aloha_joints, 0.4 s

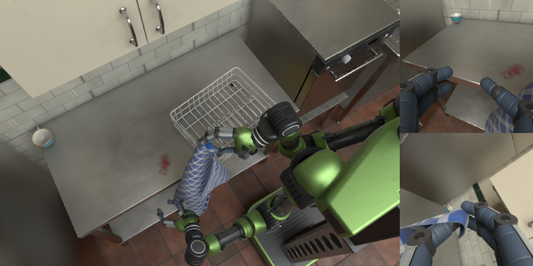R joints -69 54 109 11 -113 39, 329 413 1472, 55 83 -14, 51 -19 84, 0, tips 0 -6 145, 12 2 147, -12 3 147. L joints 87 0 114 74 -113 27, 315 608 1069, 84 37 -40, 35 -93 -14, 37, tips 0 27 146, 12 -26 147, -12 -26 146. Torso joints 698. Camera 12 596 2360, 36 -19 -91, -51 -86 -3
[1.511, 0.006, 1.982, 1.290, -1.979, 0.464, 0.29, 0.000, 0.027, 0.146, 0.012, -0.026, 0.147, -0.012, -0.026, 0.146, -1.213, 0.934, 1.906, 0.197, -1.979, 0.684, 0.00, 0.000, -0.006, 0.145, 0.012, 0.002, 0.147, -0.012, 0.003, 0.147, 0.698]

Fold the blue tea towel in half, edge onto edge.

[1.511, 0.006, 1.982, 1.290, -1.979, 0.464, 0.29, 0.000, 0.027, 0.146, 0.012, -0.026, 0.147, -0.012, -0.026, 0.146, -1.213, 0.934, 1.907, 0.197, -1.979, 0.683, 0.00, 0.000, 0.015, 0.133, 0.012, -0.015, 0.138, -0.012, -0.016, 0.138, 0.698]
